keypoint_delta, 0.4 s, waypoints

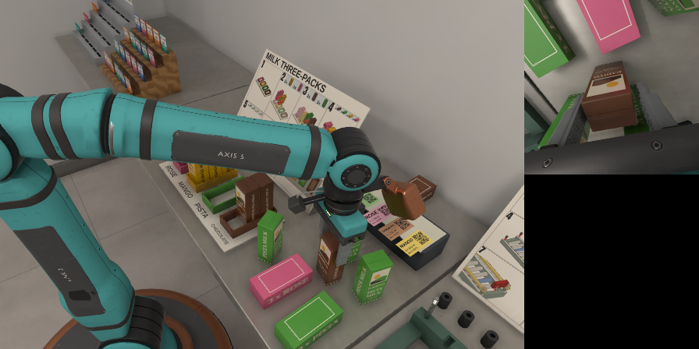R 145 597 485, 0 100 0, -37 0 93, 59. Base. Camera 694, 0 64 77, 100 0 0

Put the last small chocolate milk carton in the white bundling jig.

R499500500499500506504500494 B500500500
